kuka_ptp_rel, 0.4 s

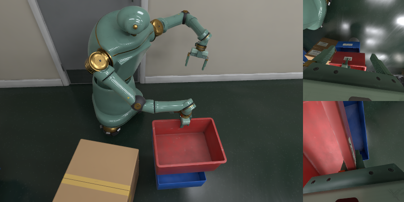R joints 75 -8 -44 55 66 -118 36, 653 -2 512, -1 0 -100, -70 71 0, 13. L joints 69 86 -39 124 129 -92 1, 500 333 720, 10 -35 -93, 88 46 -8, 110. Torso joints 40. Camera 886 -695 1582, -37 52 -77, 77 63 6

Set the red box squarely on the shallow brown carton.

R: PTP_REL {A1 4.02, A2 1.27, A3 5.36, A4 1.53, A5 6.95, A6 -9.66, A7 2.53}
R: GRIP(0.0)
L: PTP_REL {A1 -0.05, A2 0.06, A3 -0.02, A4 0.01, A5 -0.03, A6 0.09, A7 -0.07}
